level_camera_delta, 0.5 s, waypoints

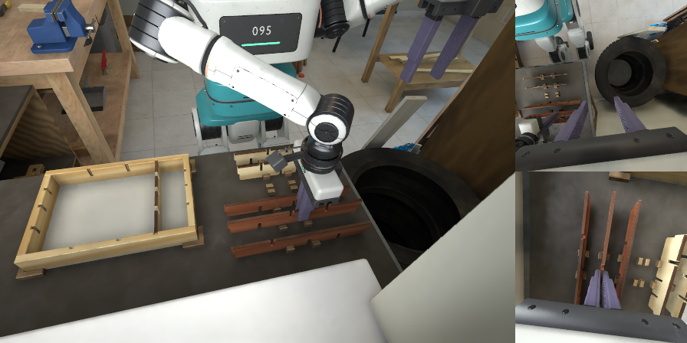R 125 519 339, 0 100 0, -22 0 97, 5. L 352 277 528, 0 100 -1, 96 0 26, 63. Base. Camera 576, 4 75 66, 100 -5 0

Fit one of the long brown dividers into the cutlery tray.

R446439509500456500495 L500500500 B500500500
